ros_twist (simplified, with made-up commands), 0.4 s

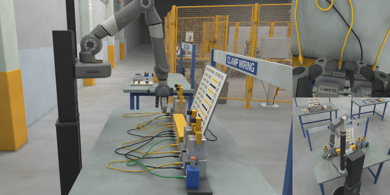R 491 -39 938, 4 -4 -100, 13 99 -4, 13, tips 0 -19 158, 30 124 157, 0 17 160, -30 124 157. Base. Camera 60 -1640 1409, 19 96 -22, 98 -19 0

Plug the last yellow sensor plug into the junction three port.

twist: {linear: {x: -0.048, y: -0.229, z: 0.004}, angular: {x: 0.23, y: -0.03, z: -0.02}}
gripper: {position: 0.013}
thumb: {thumb_x: 0.000, thumb_y: 0.000, thumb_z: 0.000}
index: {index_x: 0.000, index_y: 0.000, index_z: 0.000}
middle: {middle_x: 0.000, middle_y: 0.000, middle_z: 0.000}
ring: {ring_x: 0.000, ring_y: 0.000, ring_z: 0.000}
cmd_vel: {linear: {x: 0.000, y: 0.000}, angular: {z: 0.000}}
